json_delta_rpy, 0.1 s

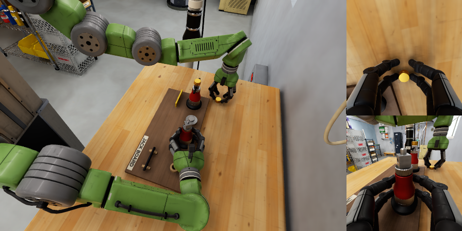R 507 41 64, -11 98 -19, 99 12 0, 26, tips 18 -21 146, 18 21 146, -18 29 146, -18 -29 146. L 650 292 16, 0 0 -100, 90 -43 0, 17, tips 19 16 146, 18 -17 146, -18 -19 147, -18 20 147. Base. Camera 488 -290 589, -5 61 -79, 99 11 2

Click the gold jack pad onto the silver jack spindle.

{"right": {"grip": 0.09}, "left": {"grip": 0.07, "thumb": {"thumb_x": 0.0, "thumb_y": -1.2, "thumb_z": 0.0}, "index": {"index_x": 0.0, "index_y": 1.4, "index_z": 0.0}}}
